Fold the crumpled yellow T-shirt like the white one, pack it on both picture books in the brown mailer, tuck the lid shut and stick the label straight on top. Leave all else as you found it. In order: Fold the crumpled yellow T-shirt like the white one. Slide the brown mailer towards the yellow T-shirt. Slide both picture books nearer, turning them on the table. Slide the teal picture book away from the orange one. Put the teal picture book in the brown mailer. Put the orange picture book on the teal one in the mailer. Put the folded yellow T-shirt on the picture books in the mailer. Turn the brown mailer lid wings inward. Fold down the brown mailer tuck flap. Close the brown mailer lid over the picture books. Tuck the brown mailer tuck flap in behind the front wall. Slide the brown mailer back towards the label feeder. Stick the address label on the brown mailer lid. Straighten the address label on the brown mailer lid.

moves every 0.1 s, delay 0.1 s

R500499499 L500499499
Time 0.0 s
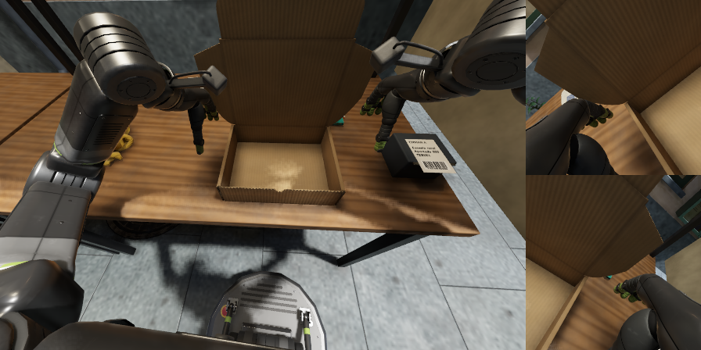C556 R557566326499600500509501600096t515488623i521606624m504606625r487607622l472604602e620542264 L462573331499600500489500401096t515512623i521394624m504394625r487393622l472396602e398573296

B500502500
B500507500
B499514501
B499521501
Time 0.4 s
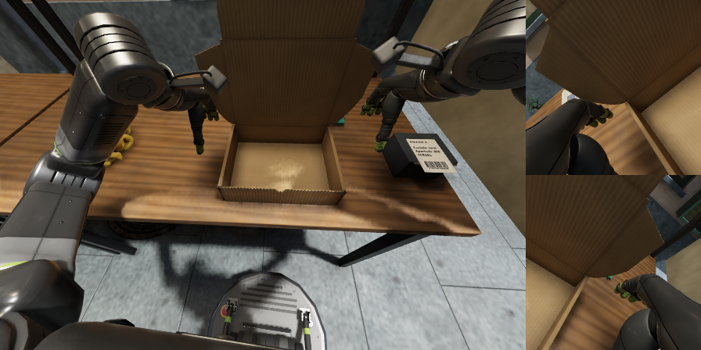C556 R557566326499600499509501600096t515488623i521606624m504606625r487607622l472604602e620542264 L462573331499600500489500401096t515512623i521394624m504394625r487393622l472396602e398573296

R496498499 B499528502
B499535502
B499542503
B498547503
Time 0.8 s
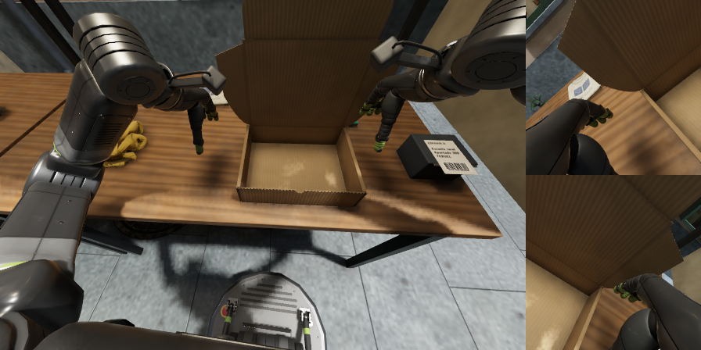C556 R556566326499600499509501600096t515488623i521606624m504606625r487607622l472604602e622542264 L462573331499600500489500401096t515512623i521394624m504394625r487393622l472396602e400573296

B498553503
B498558503
B498562503
B497565504
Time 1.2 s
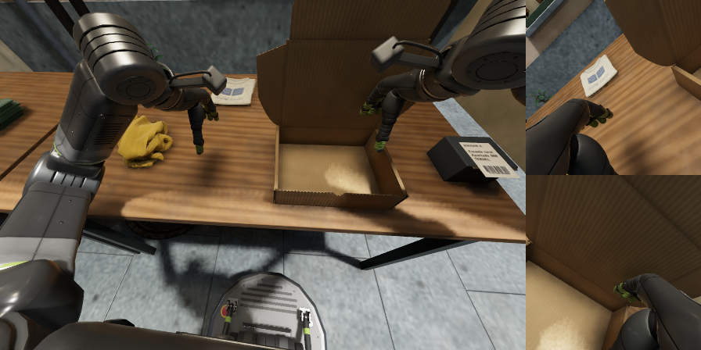C556 R557566326499600499509501600096t515488623i521606624m504606625r487607622l472604602e623542264 L462573331499600500489500401096t515512623i521394624m504394625r487393622l472396602e401573296

B497569504
B497573504
B498575504
B498575505
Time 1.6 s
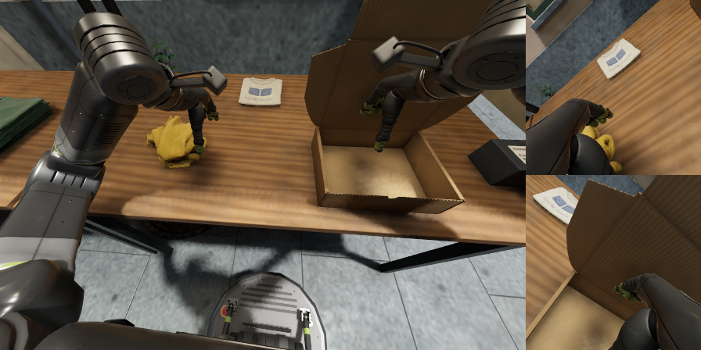C556 R557566326499600499509501600096t515488623i521606624m504606625r487607622l472604602e624542264 L462573331499600500489500401096t515512623i521394624m504394625r487393622l472396602e402573296

B497576505
B497575504
B497573504
B497573504
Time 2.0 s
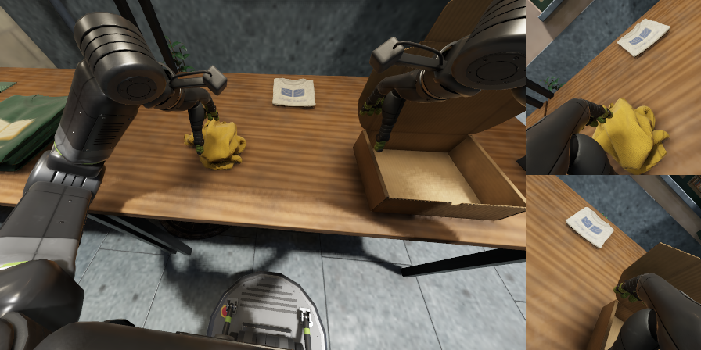C556 R557566325499600499509501600096t515488623i521606624m504606625r487607622l472604602e625542264 L462573331499600500489500401096t515512623i521394624m504394625r487393622l472396602e403573296

B497571504
B498567504
B498564504
B498559504
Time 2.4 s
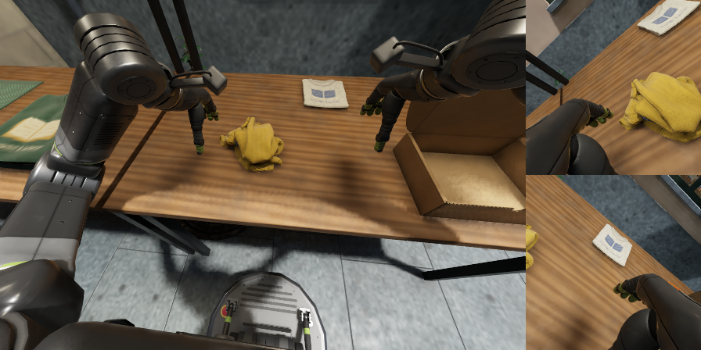C556 R557566326499600499509501600096t515488623i521606624m504606625r487607622l472604602e624542264 L462573331499600500489500401096t515512623i521394624m504394625r487393622l472396602e402573296

B498555503
B498550503
B498544502
B498538502
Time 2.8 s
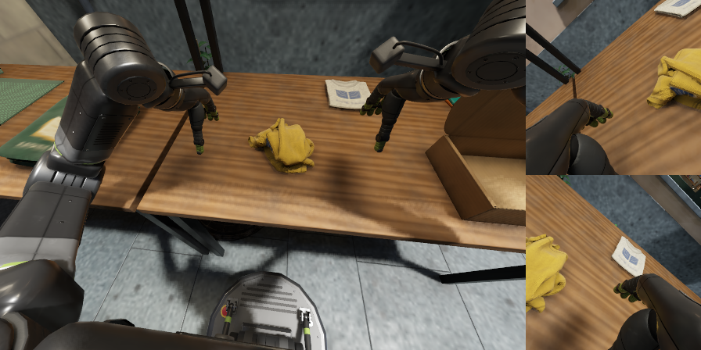C556 R557566325499600499509501600096t515488623i521606624m504606625r487607622l472604602e623542264 L462573331499600500489500401096t515512623i521394624m504394625r487393622l472396602e401573296

B499531502
B499524502
B500517501
B500510500
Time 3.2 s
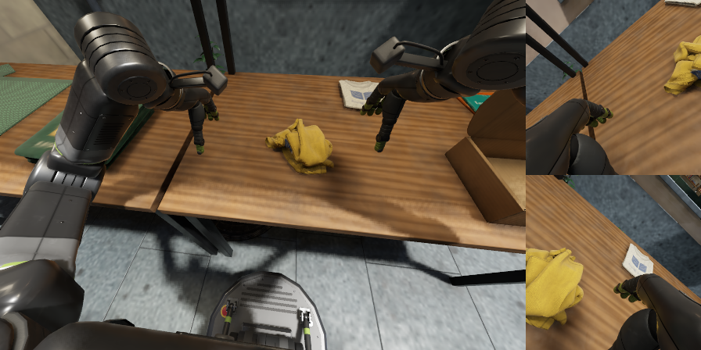C556 R557566325499600499509501600096t515488623i521606624m504606625r487607622l472604602e622542264 L463574331499600500489500401096t515512623i521394624m504394625r487393622l472396602e400573296

hold
hold
hold
hold
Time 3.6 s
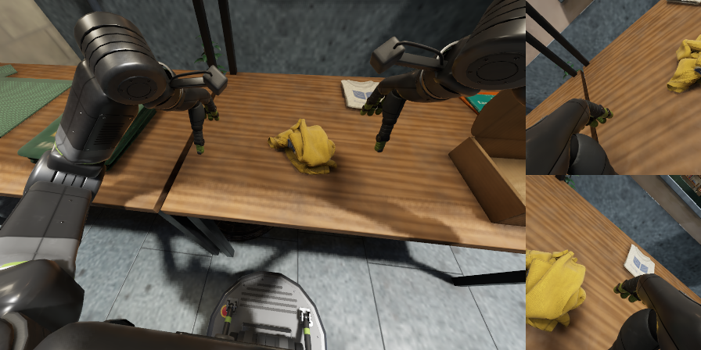C556 R557566325499600499509501600096t515488623i521606624m504606625r487607622l472604602e620542264 L462573331499600500489500401096t515512623i521394624m504394625r487393622l472396602e399573296

hold
hold
Ri499500500m500496500
Ri497500500m500476497r500484501l500495502
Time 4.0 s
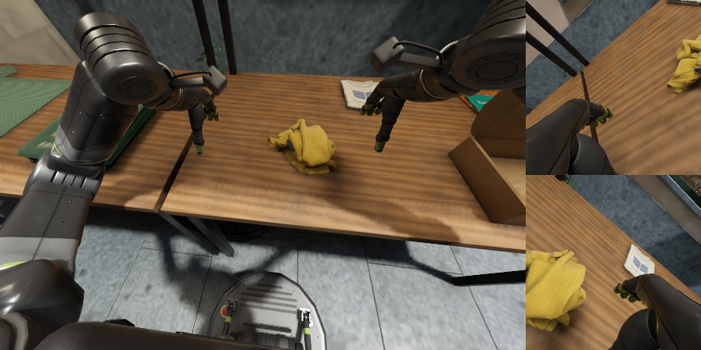C556 R557566326499600499509501600096t515488623i521606624m504606625r487607622l472604602e620542264 L462573331499600500489500401096t515512623i521394624m504394625r487393622l472396602e399573296

Ri496500500m501449480r500456492l502471507
Ri495500500m502444456r502437465l506442492
Rm502464456r503451448l507441464
Rm501486472r503477456l505465455
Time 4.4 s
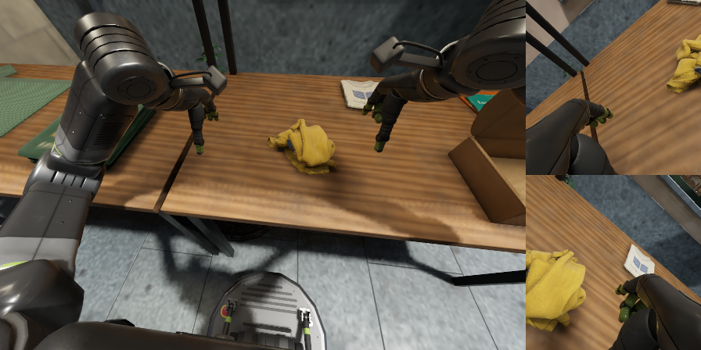C556 R557566325499600499509501600074t515488623i516605624m505549595r488551603l475560605e620542264 L462573331499600500489500401096t515512623i521394624m504394625r487393622l472396602e398573296

Rl501491468
Rm500499495r500500495l500501486
Rr500500496l501500494
hold
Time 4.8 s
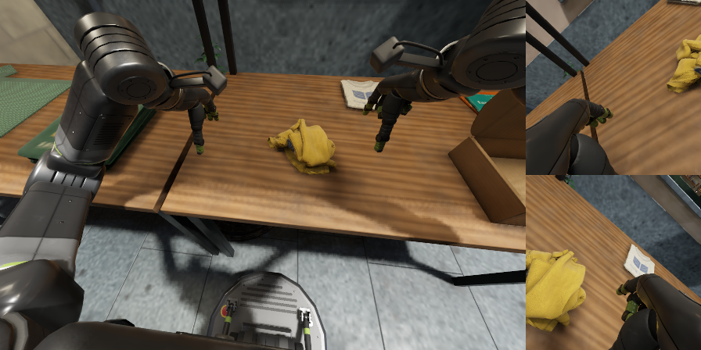C556 R557566326499600499509501600072t515488623i515605624m506543576r490540569l478539563e620542264 L462573331499600500489500401096t515512623i521394624m504394625r487393622l472396602e398573296

Rr500500498l500500498
Rr500500499
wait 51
Li498500500m500512501r500507501l500501501
Li496500500m500543488r500533498l502518507
Li495500500m502559464r502562474l505549500
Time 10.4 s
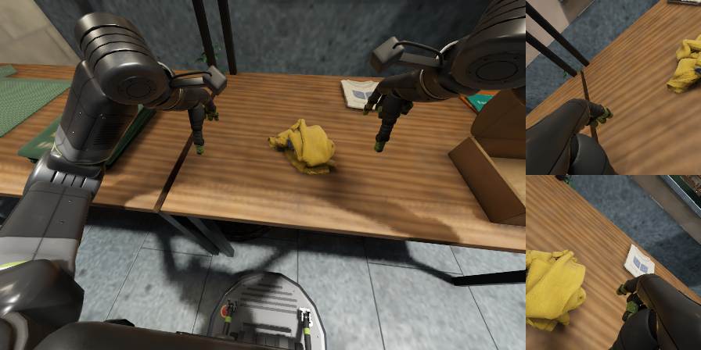C556 R557566326499600499509501600072t515488623i515605624m506544575r490540566l479539560e620542264 L462573331499600500489500401096t515512623i521394624m504396626r487394622l472396602e398573296

Lm502546454r502556453l507563474
Li498500500m502521464r503533451l505545455
Lm501505484r502508471l503518458
Lm500502493
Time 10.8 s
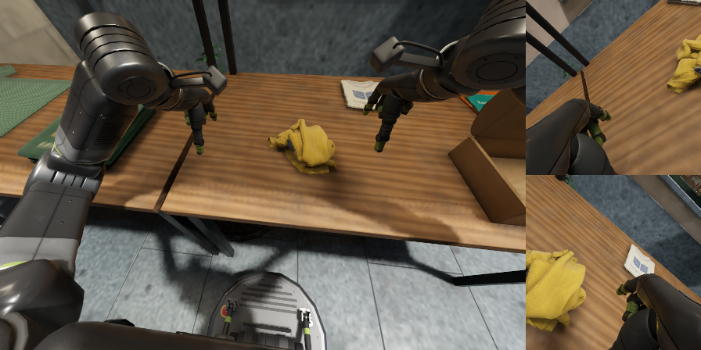C556 R557566326499600499509501600072t515488623i515605624m506544575r490540566l479539560e620542264 L462573331499600500489500401071t515512623i516396624m506455582r490459580l478460582e398573296

Lm500501495l501500496
Lr500499496l501499497
R500499498500499500500t500504501i500491502 L501499500t500496501i499503501l500499498
R499499497501496499500t500509502i500485502 L503499501t500491501i499509501e501497501
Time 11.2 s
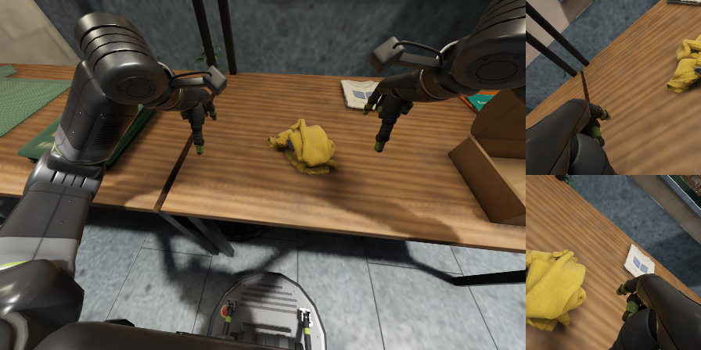C556 R557566326499600499509501600072t515488623i515605624m506544575r490540566l479539560e620542264 L462573331499600500489500401071t515512623i516395624m506457574r490460569l479462562e399573296

R499499495501492499500t500511501i500484501 L506499503500499500500t500489501i500511501e501493503
R498500494502487498500t500513500i500488500 L510499506500498500500t500487500i500512500e501488505
R498501492502484498500t500511500i500489500 L512499508t500493500i500505500e503485506
R498501492502482497500t500511500i500488500 L515499509500498500500t500488501i500512501m500500499r500500498l500500499e504484507
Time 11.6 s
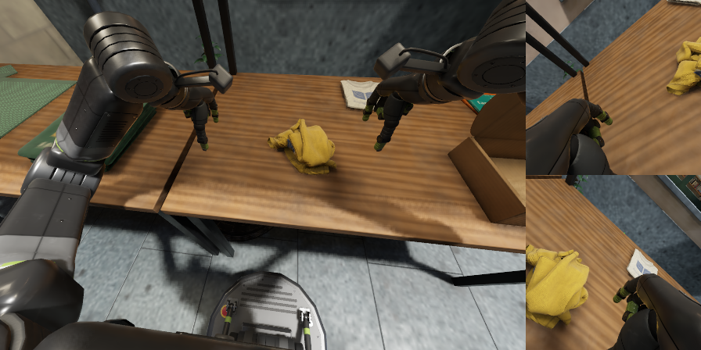C556 R557566324501600500500500600051t515499625i515588625m506544575r490540566l479539560e622542263 L464574333499600500490500400054t515501624i515406625m506457574r490460567l478461560e399570297

R497501493502482497500t500512500i500488500 L515499508500498500500t500496500i500504500m500499500r500500499l501500500e505483507
R496502494502482497500t500511500i500489500 L515500508501498500500t500489500i500510500l500500499e505483507
R495502495502482497500t500510500i500495500 L514499508501498500500t500501500i500498500m500500501l501500500e505483506
R495503495502482497500t500509500i500496500 L514500508500498499500i500498500r500500501e506484506
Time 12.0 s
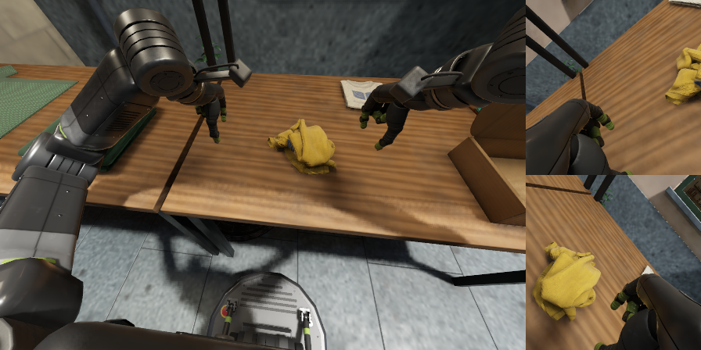C556 R555567322504600504477497597030t515513625i515574626m506543575r490540566l479539560e624544259 L470574336499600500493499400040t515491625i515415625m506456574r490460565l479461559e401564300

R494503495502481497500t500499500i500496500 L515500508500497499500t500504500l500500501e507483506
R494505495502481498500t500508498i501487497m500500498r500501498l500500498 L516502508e508484507
R494504495502481498500t500502500i500499500m500500499r500501500l501500500 L516501507501498500500e509483507
R494506496502482498500t500506499i500496499 L516502507500498500500e511486507
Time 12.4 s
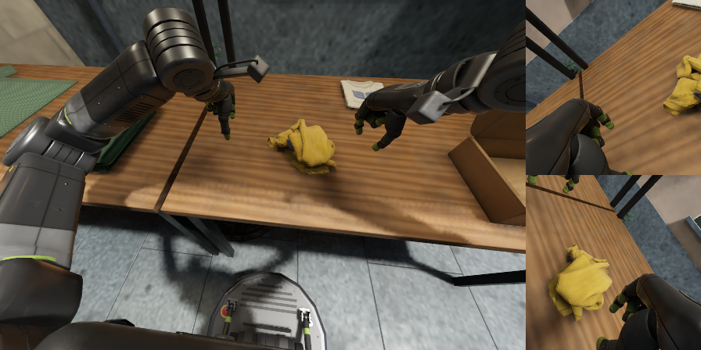C556 R554569321507599508454496589022t515519624i516568625m506543574r490540566l479539559e625546256 L476574340499600500496500400042t515493625i515413625m506457574r490460566l479461560e404558302

R493506497503482497500t500498501i499506501m500500501l500500501 L517501507500498500500e514490507
R493507497503482497500t500501500 L517502508500498500500
R492508497502482497500 L517503508501498500500
R492508498502482498500 L517504508501498499500
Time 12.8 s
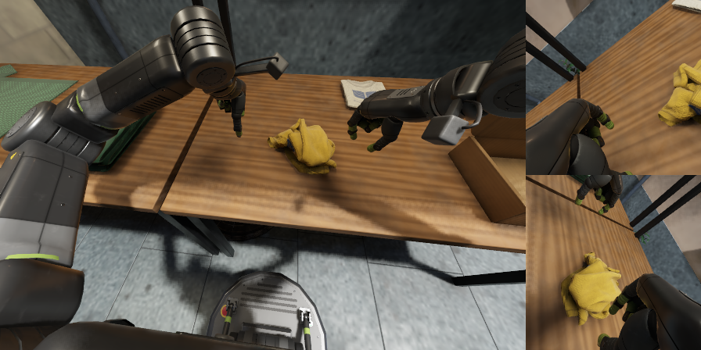C556 R551571320508599513434496575018t515522624i515568625m506543574r490541566l479539560e626548255 L482575343499600499498499400043t515493625i515413625m506457574r490460566l479461560e408553305

R492509498502482498500 L517504508500498499500
R492509498502482497500 L516504507500497500500
R492511498502482497500 L517503507
R491511499502481497500 L518504507501498500500
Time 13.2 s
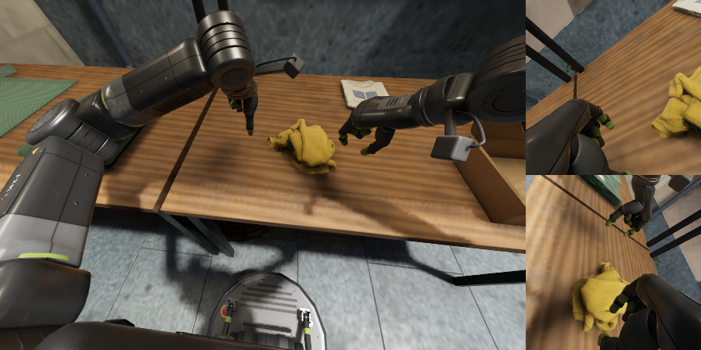C556 R549575320508598517418497557018t515523624i515570625m506543574r490541566l479539560e626550255 L489577346499600499501499400043t515493625i515413625m506457574r490460566l479461560e415554308

R491513499502481497500 L518505507500498499500
R491512500502482497500 L518506507500498500500
R491513499502482497500 L518507508500498500500
R492514500502483498500 L519508508501498500500
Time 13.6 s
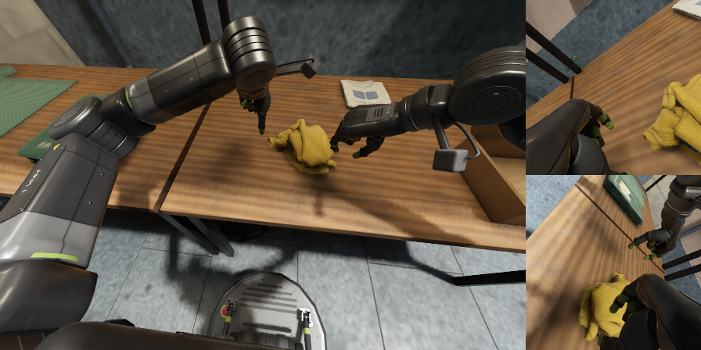C556 R545580320507597521406499535018t515523624i515570625m506543574r490541566l479539560e625553258 L496579349499600499504499400043t515493625i515413625m506457574r490460566l479461560e422554310

R491517500502484498500e496506506 L519512507
R491522502501488499500 L517520506
R491524502500491499500 L514526505
R493522502500494500500 L511526503
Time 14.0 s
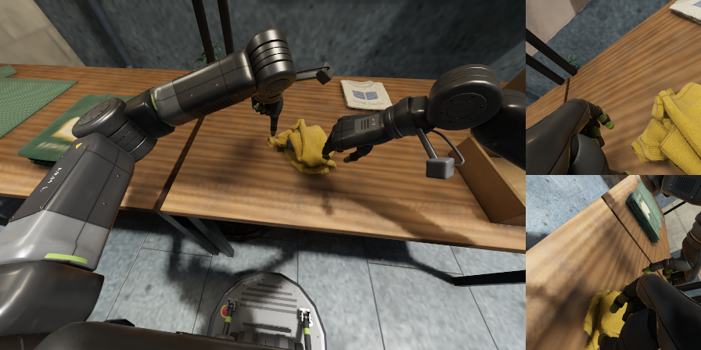C556 R542587321505597525401501516018t515523624i515570625m506543574r490541566l479539560e623556260 L503584353499600500506500400043t515493625i515413625m506457574r490460566l479461560e429556311

R494516500 L508519501
L504509500
R498502498500499500500
hold
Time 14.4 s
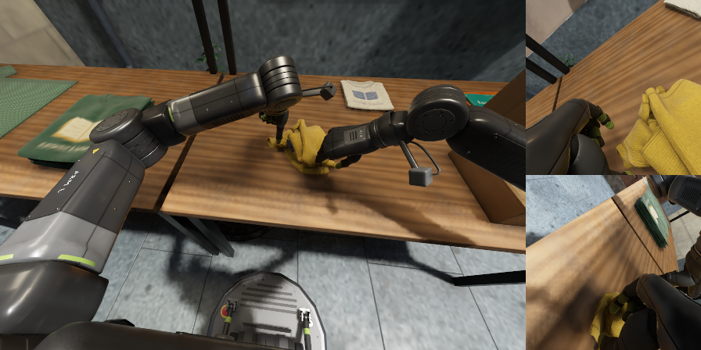C556 R540594321503597525401501510018t515523624i515570625m506543574r490541566l479539560e622559261 L507593353499600500506500400043t515493625i515413625m506457574r490460566l479461560e432561311

hold
R499499500
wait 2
R498498499 L498498498
hold
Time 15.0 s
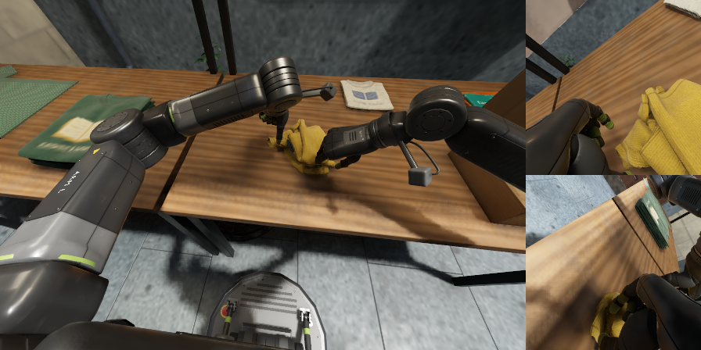C556 R540594321503597525400501509018t515523624i515570625m506543574r490541566l479539560e622560261 L507593354499600500506500400043t515493625i515413625m506457574r490460566l479461560e432561311

hold
hold
R500502500 L499502499e499498500
R500506501 L498506499
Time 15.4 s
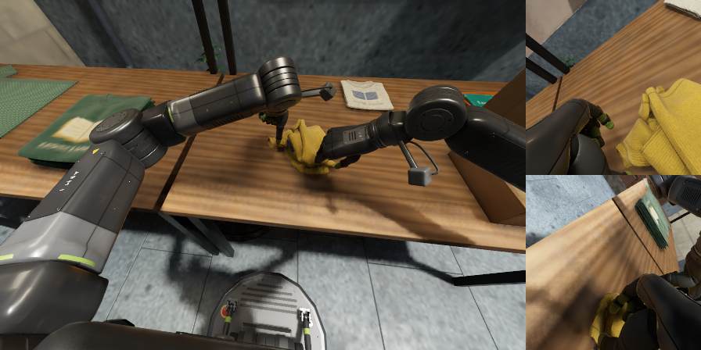C556 R540594321503597525400501509018t515523624i515570625m506543574r490541566l479539560e622559261 L506592353499600500506500400043t515493625i515413625m506457574r490460566l479461560e432561311

R500511502 L498512500
R500514504 L498516500
R500516505 L497518500
R500516505 L497517500
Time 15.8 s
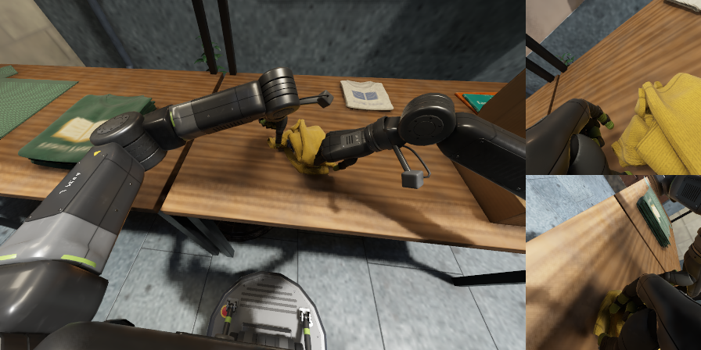C556 R540599323503597525400501510018t515523624i515570625m506543574r490541566l479539560e622561261 L506597354499600500506500400043t515493625i515413625m506457574r490460566l479461560e431562311

R499513503 L497515500
R499511502 L498513500
R499508502 L498511499
R499505502 L498507499
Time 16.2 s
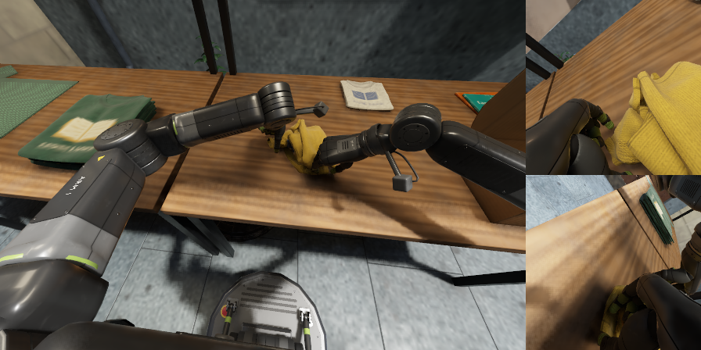C556 R540604324503597525400501509018t515523624i515570625m506543574r490541566l479539560e621564261 L505604354499600500506500400043t515493625i515413625m506457574r490460566l479461560e430566310

R499502501 L498503499
hold
hold
hold
R500502499 L500502499
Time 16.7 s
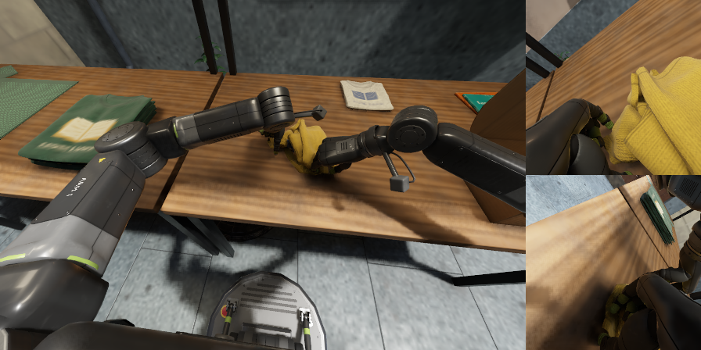C556 R540605325503597525400501509018t515523624i515569625m506543574r490541566l479539560e621564262 L505605354499600500506500400043t515493625i515413625m506457574r490460566l479461560e430567310

R500503499 L500503499
L500503499
Ri500501501
hold
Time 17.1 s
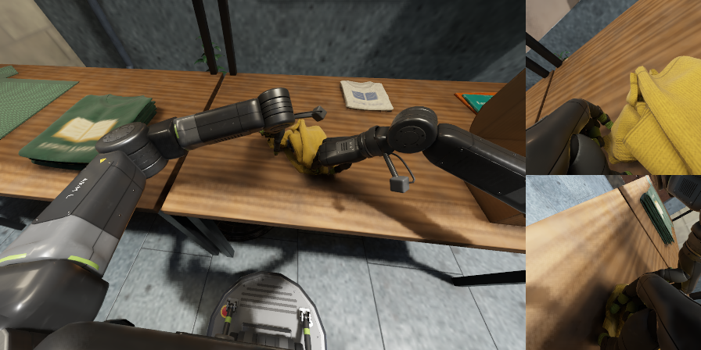C555 R541605325503597525400500509018t515524624i515569625m506543574r490541566l479539560e621565262 L505606354499600500506500400042t515493625i515413625m506457574r490460566l479461560e430567310

Rt500500501
hold
Rt500505500i500495500 Lt500495500i500505500
R499502499t500506500i500494500 L500501499
Rt500506500
R500501500t501505500i501492500 Li500505500
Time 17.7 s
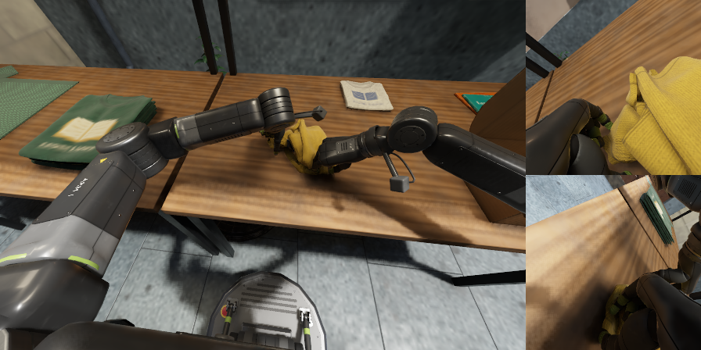C555 R540605325502597525400500509013t515527625i515567626m506543574r490541566l479539560e621565262 L506606354499600500506500400040t514491624i515415625m506457574r490460566l479461560e430567310

Rt500505500i501492500 Li501505500
Rt500505499i501492499 Lt501496500
Rt500505500i501490499 Li501505500
Rt500505500i501491499 Li500505500
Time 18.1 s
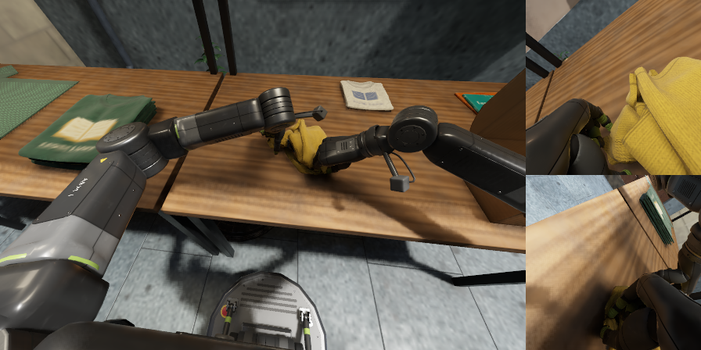C556 R540605325502597525400500509004t515533624i515561626m506543574r490541566l479539560e621565262 L506605354499600500506500400038t514490624i515418625m506457574r490460566l479461560e431567310

Lt501496500i500505500
Rt500505500i501492499 Lt500496500i500505500
Rt500505500i501492499 L499501499t500496500i500505500
Rt500506500i501492498 Lt500496500i500505500
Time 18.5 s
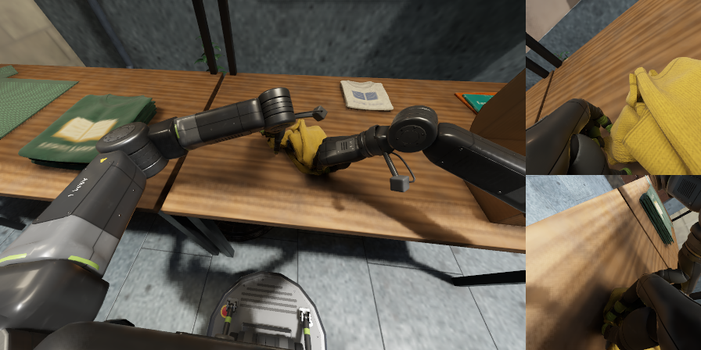C556 R540605325502597525400500509000t515537625i516556627m506543574r490541566l479539560e621565262 L506605354499600500506500400034t515488624i515421625m506457574r490460566l479461560e431567310

R500502499t501507500i501496499 Lt500495500i500505500
Rt501508499 Li500505500
Rt501506499i501496499 Lt500495500i500505500
Rt501509497i501490497m500500499r500500499l500500499 L499501499t500495500i500505500
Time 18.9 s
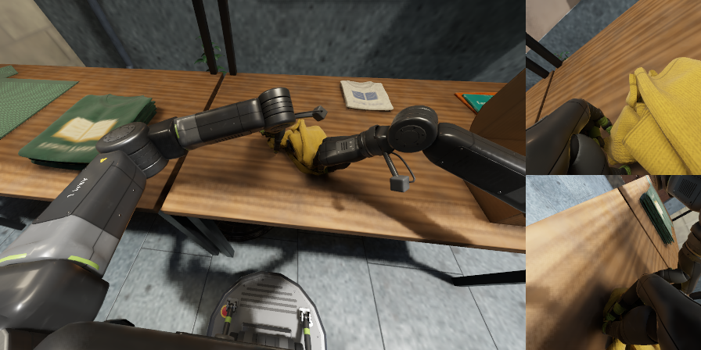C556 R540605325503597525400500509000t514540626i516555627m506543574r490541566l479539560e621565262 L506605354499600500506500400029t515485624i515425625m506457574r490460566l479461560e430567310

Rt501513495i502485495m500500497r500500497l501500497 Li500506500
Rt502517493i503482493 Lt500495500i500506500
R500501499t503527488i505473488m500500497r500500497 Lt500495500i500507500
R500499499t505536482i507466481m500500497r499500497l501500497 L499501499t500495500i500507500
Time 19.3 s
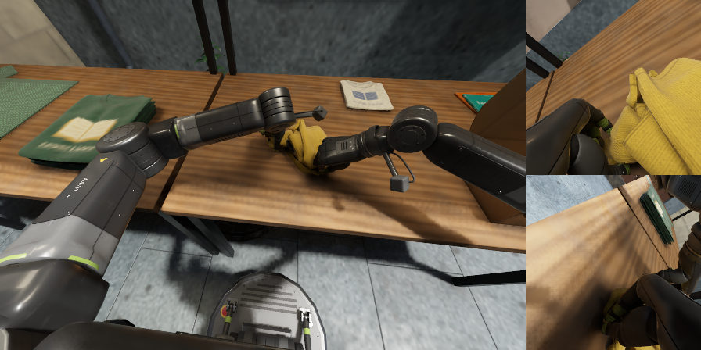C556 R540605325503597525400500509000t514539625i516553626m506543571r491541564l479539557e621565262 L506605354499600501506501400023t515481625i515427626m506457574r490460566l479461560e430567310

Rm500500497 Lt500495500i500508500
Ri507466481m500500497r500500497 L499501498t500495500i501509499
Rt504533485i506469484m500500497r500501497l500500498 Lt500495500i501510499
Rt503525490i504477490m500500497l500500498 L499501498t500495500i501510499
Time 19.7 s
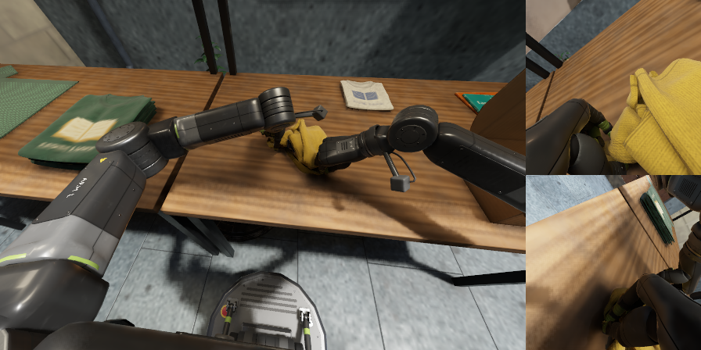C556 R541605325503597525400501509000t514540625i517552626m506543568r490540560l479539555e621564262 L506605354499600501506501400015t515475625i515433626m506457574r490460566l479461560e430567310

Rt502519493i503483493m500500497r500501497l500500498 Lt500495500
Rm500500497r500501497l500501498 Lt500494500i501506500
Rm500501498 Lt500494500i501506500
Rm500501498 Lt501493499i501506500
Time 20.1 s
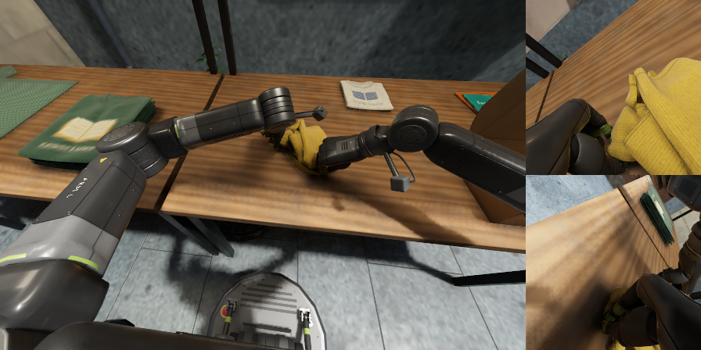C556 R541605325503597525400501509000t515540625i517553626m506544564r490542557l479540552e621564262 L506605354499600500506500400007t515472625i516442626m506457574r490460566l479461560e430567310

Rm500501499r499501499l500501500 Lt500492499i500507499
Lt500492499i501507499
Rt502521492i503480492l500501500
Rt503524490i504477490l500501500 Lt500494499i501507498
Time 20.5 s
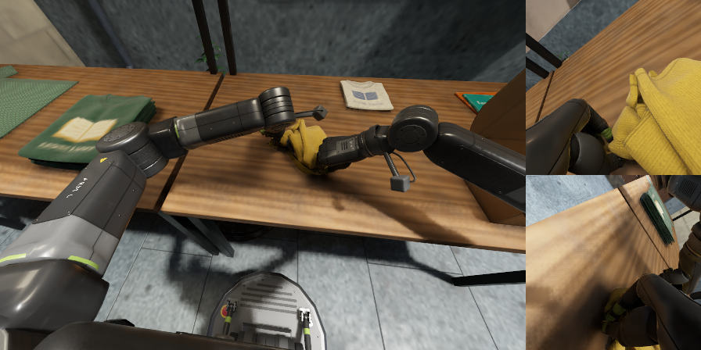C556 R541605325503597525400501509000t515540625i517553626m506545563r490543556l478541551e621564262 L506605354499600500506500400000t515466625i516446626m506457574r490460566l479461560e430567310

Rt503523491i504478491 Lt500493499i500503499
Rt502519493i503482493 Lt501488496i502513495m500500499r500500499l500500499
Lt503476491i505525489m500500497r500500497l500500497
R500498499500501500500 L498499499t504466484i507535481l501500497
R501492498500502500500 L496493499500501500500m500500497r500500497
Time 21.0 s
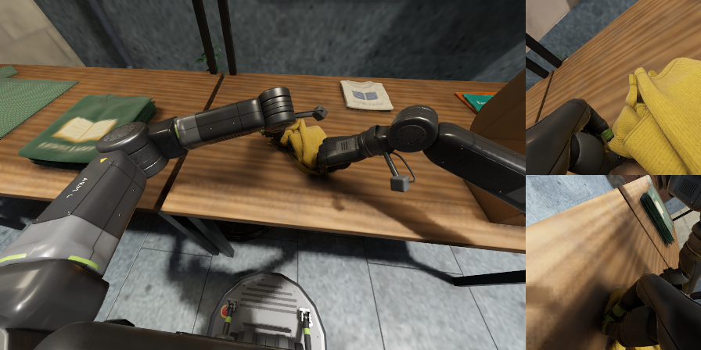C556 R541605325503597525400501509000t514539625i516552626m506545563r489543556l478542551e621564262 L506605354499600500506500400000t515464625i516447626m506457573r490460565l478461558e430567310

R504484496500503500500 L493484500500503500500m500500497r500500497l501499498
R506475494500505500500 L489473501500505500500m500500497l501500498e487485501
R509469494500507500500e507484492 L486467502501507499500t504467484i507534481m500500497r500500497l500500498e484481501
R510466496501509502500 L484464502503508499500m500500497r500500497l500500498
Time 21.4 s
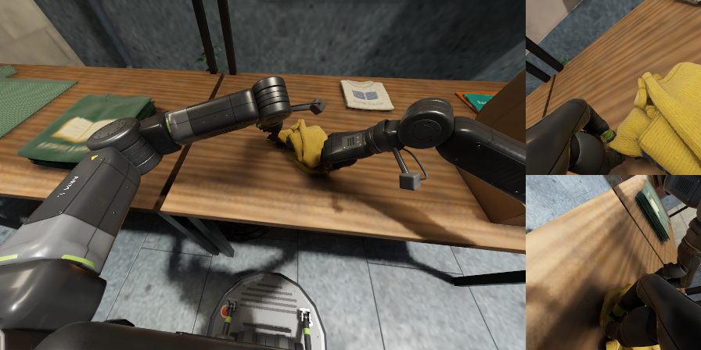C556 R543598323504597524401500514000t514539625i516552626m506545563r489543556l478542551e622562260 L503599354499600500502500400000t515464625i517448626m506457569r490460561l479460555e428565310

R511466498501511503500 L484465501505509499500m500500497l500500498
R513467500501512505500 L482465500507510498500m500500497r500499497l500499498
R514466503501513507500 L482465499508511498500m500500497l500499498
R514466506501513508500 L482465499509512498500
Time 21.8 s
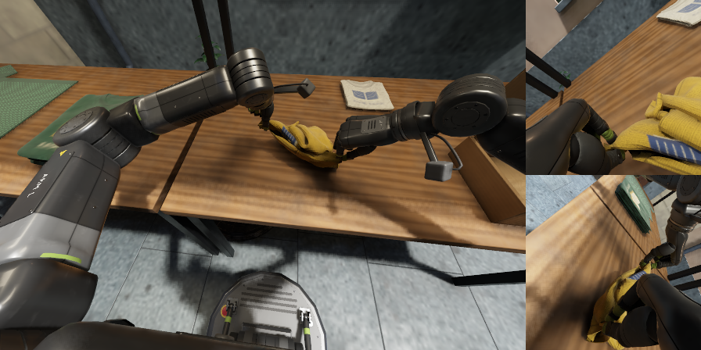C556 R547586323503597525404496528000t514539625i516552626m506545563r489543556l478542551e625557256 L497586355501600507490507401000t515463624i516447626m506456565r491459558l479460553e420559309

R514466509501514507500 L482465499509512498500m500499498r499499499l500499498
R514467511501514507500 L482467498509512497500r499499499
R515466512501514507500 L482468497509512497500l500499499
R515466514501514507500 L482468497509511497500r500499499e472491487
